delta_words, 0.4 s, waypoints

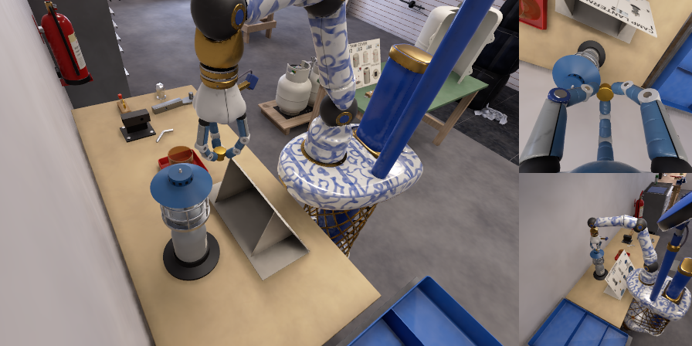R -41 374 424, 1 100 0, 41 -1 -91, 21, tips 0 -19 146, 16 9 147, -16 8 146. Base. Camera 839, 7 71 70, 99 -10 0

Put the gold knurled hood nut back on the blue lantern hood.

R left 77 up 6 away 18 tipaway 0 close 15t500510496i487491493m510493494 B500500500
